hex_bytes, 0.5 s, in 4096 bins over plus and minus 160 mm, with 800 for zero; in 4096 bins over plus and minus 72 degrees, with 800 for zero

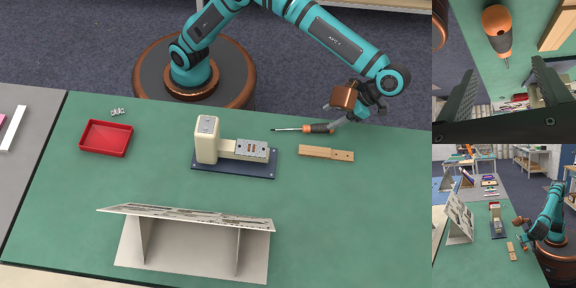R 331 1218 904, -67 74 -2, 5 3 -100, 62. Camera 1295, -2 83 55, 100 2 0

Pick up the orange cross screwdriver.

81E8018228187D88436FB
